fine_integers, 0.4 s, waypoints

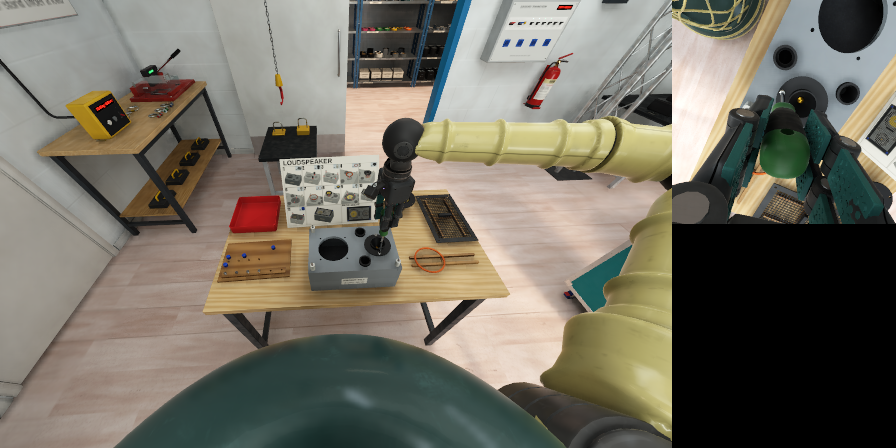R 552 -188 316, -1 -1 -100, 98 18 -1, 31. Base. Head -5 48. Camera 128 -8 777, 67 -6 -74, -9 -100 0
55232,-18775,31570,20113,24100,-182,3061,0,0,0,-873,8385

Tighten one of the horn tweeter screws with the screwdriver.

55519,-18903,31335,28177,13887,-46,16,3,1,2,-862,8383
